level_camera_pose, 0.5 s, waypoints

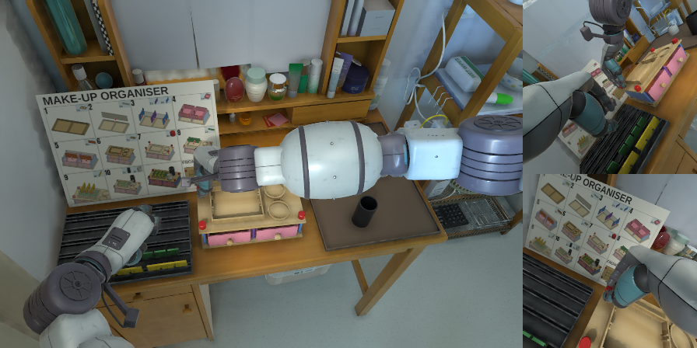R -125 749 527, -25 97 -3, -26 -4 97, 2, tips 22 44 153, 24 77 154, 9 56 79. L -224 714 365, -4 91 42, -34 38 -86, 20, tips 21 -38 153, 29 -78 155, 5 -78 154. Base. Camera 1605, 3 79 61, 100 -4 0
R469687382475597497474496597002t500500500i500500500m500500500 L444678341496591542466538414020t500500500i500500500m500500500 B500500500

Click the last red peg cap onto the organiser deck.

R469689382475597497474496597000t502509497i501493498 L431683341493596529481527406016t500498500i501503500m500501500
